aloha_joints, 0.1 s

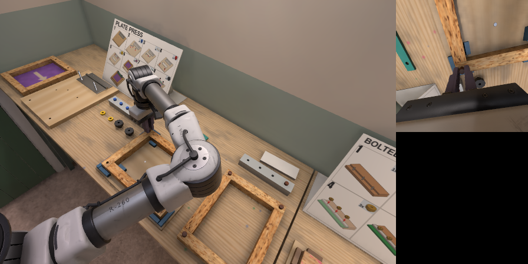R joints 28 103 -91 102 -78 86 -19, 700 202 64, 0 0 -100, -100 -4 0, 13. Torso joints 596. Base. Camera 390 -248 644, 55 39 -74, 65 -76 8
[0.487, 1.793, -1.594, 1.785, -1.357, 1.504, -0.324, 0.11, 0.596, 0.000, 0.000, 0.000]

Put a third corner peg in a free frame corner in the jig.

[0.487, 1.792, -1.595, 1.786, -1.357, 1.503, -0.324, 0.25, 0.596, 0.000, 0.000, 0.000]
